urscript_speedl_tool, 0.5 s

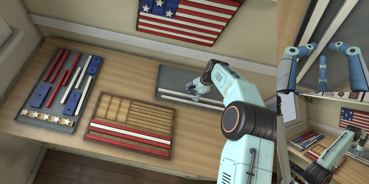R 398 777 410, 0 100 0, 16 0 99, 32, tips 0 -24 147, 21 12 146, -21 12 147. Base. Camera 1647, 9 88 46, 99 -10 0

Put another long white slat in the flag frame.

speedl(in_tool([-0.001, 0.000, 0.012, 0.00, 0.00, 0.00]), a=5)
rq_move(197)
set_thumb([0.000, 0.000, 0.000])
set_index([0.000, 0.000, 0.000])
set_middle([0.000, 0.000, 0.000])
set_base([0.000, 0.000, 0.000])
